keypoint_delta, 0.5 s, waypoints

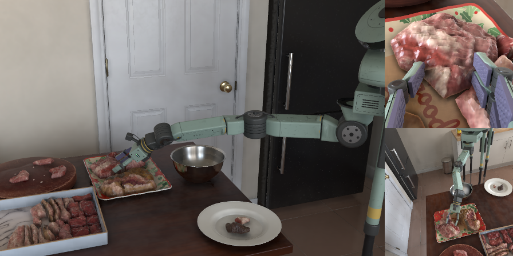R -295 777 1707, -76 61 22, 14 -17 97, 62. Camera 814, 0 34 94, 100 -1 0

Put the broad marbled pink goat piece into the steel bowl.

R500506492504499519499504484
